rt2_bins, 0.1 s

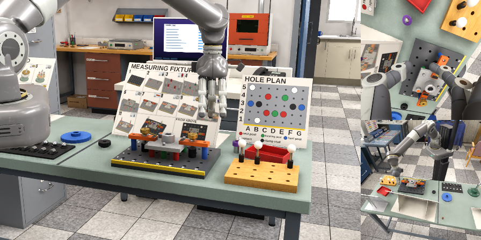R 657 257 139, -1 -3 -100, -35 -94 4, 36, tips 0 -31 176, 30 124 157, 0 28 178, -30 124 157. Base. Camera 171 -892 440, 31 92 -26, 95 -31 1

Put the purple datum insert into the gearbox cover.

0 128 128 128 128 128 128 194 128 128 128 128 128 128 128 128 128 128 128 128 136 128 121
